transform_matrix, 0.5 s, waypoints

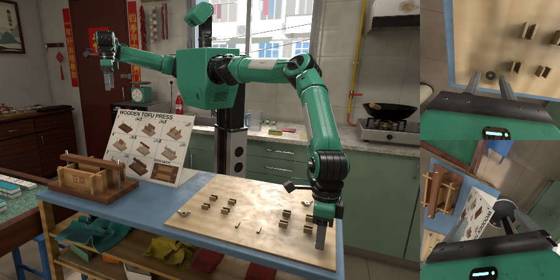R 537 -59 371, 0 -1 -100, -34 -94 1, 110. L 240 904 27, -1 1 -100, -83 -56 0, 44. Base. Camera 825 1280 476, -51 -82 -27, -85 53 0
right matrix: 0.939 -0.345 0.002 0.537 -0.345 -0.939 -0.007 -0.059 0.004 0.006 -1.000 0.371; gripper: 0.110
left matrix: 0.557 -0.831 -0.005 0.240 -0.831 -0.557 0.008 0.904 -0.009 0.000 -1.000 0.027; gripper: 0.044
base: 0.000 0.000 0.000

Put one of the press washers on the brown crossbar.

right matrix: 0.939 -0.345 0.002 0.536 -0.345 -0.939 -0.007 -0.059 0.004 0.005 -1.000 0.371
left matrix: 0.557 -0.831 -0.005 0.241 -0.831 -0.557 -0.002 0.903 -0.001 0.006 -1.000 0.020
